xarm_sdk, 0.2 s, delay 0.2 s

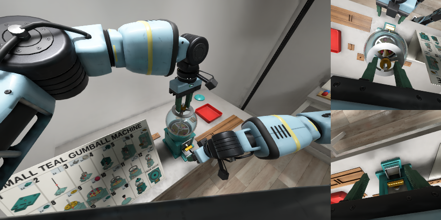R 348 -175 77, 33 15 -93, -41 91 0, 86. L 451 -105 286, 0 0 -100, -50 87 0, 38. Base. Camera 117 -7 575, 74 -6 -67, -8 -100 0
right.set_servo_cartesian([347.8, -174.9, 76.9, 179.9, 21.3, -155.8])
right.set_gripper_position(662)
left.set_servo_cartesian([450.7, -104.6, 285.7, 179.8, -0.1, -149.9])
left.set_gripper_position(297)
base.move(0.0, 0.0, 0.0)

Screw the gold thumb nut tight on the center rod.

right.set_servo_cartesian([355.4, -160.6, 59.9, 179.7, 23.7, -153.5])
right.set_gripper_position(685)
left.set_servo_cartesian([450.2, -105.4, 285.8, 180.2, 0.1, -102.5])
